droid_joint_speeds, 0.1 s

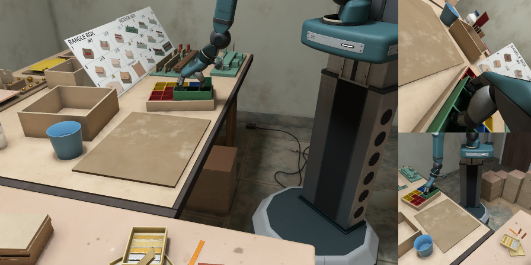R joints 44 54 116 -26 -15, 425 -349 71, -10 -12 -99, 85 -53 -2, 46, tips 17 15 124, 22 77 125, 4 77 125. Torso joints 749. Base. Camera 982 706 555, -42 -76 -49, -87 50 -3

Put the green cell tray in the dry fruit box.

[0.00, 0.01, -0.01, 0.01, 0.00, 0.67, 0.000, 0.000, 0.000, 0.000, 0.000, 0.000, 0.000, 0.000, 0.000, 0.000, 0.000, 0.000, 0.00]
